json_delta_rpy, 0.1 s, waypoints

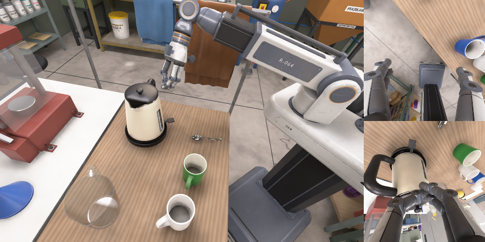R 473 -503 235, 47 21 -86, -5 98 21, 0, tips 0 0 142, 12 -2 144, -12 -2 144. L 683 170 233, 0 0 -100, 0 -100 0, 126, tips 0 75 145, 12 -74 147, -12 -74 147. Camera 733 -58 621, -41 -53 -74, -83 55 7

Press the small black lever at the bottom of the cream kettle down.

{"right": {"position": {"x": -22.2, "y": 2.8, "z": -90.0}, "rotation": {"roll": -0.3, "pitch": 0.4, "yaw": 0.2}, "thumb": {"thumb_x": 0.0, "thumb_y": 19.9, "thumb_z": -14.0}, "index": {"index_x": 0.0, "index_y": -17.9, "index_z": -11.4}, "middle": {"middle_x": 0.0, "middle_y": -18.2, "middle_z": -11.7}}, "left": {"position": {"x": 0.1, "y": 0.1, "z": -0.4}, "rotation": {"roll": 0.0, "pitch": -0.1, "yaw": 0.0}}}
